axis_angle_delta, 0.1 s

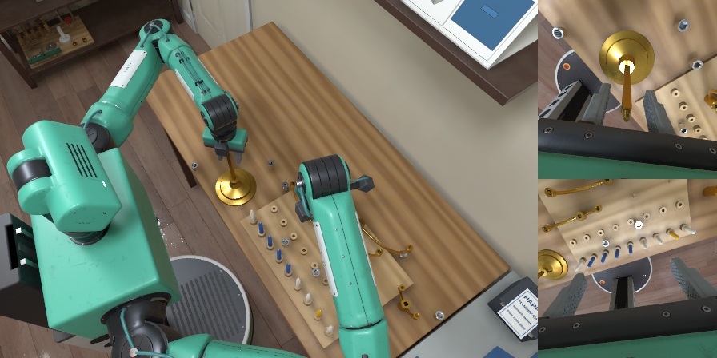R 481 -141 337, 0 0 -100, 0 -100 0, 110. L 390 192 187, 0 0 -100, 80 -60 0, 44. Base. Camera 276 -408 1146, 17 45 -88, 91 -41 -3

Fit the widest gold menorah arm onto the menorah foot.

right position: 0.0 0.0 0.0; rotation: 0.39 -0.92 0.08 0.1
left position: 0.0 0.0 3.6; rotation: 0.59 0.73 -0.35 0.1
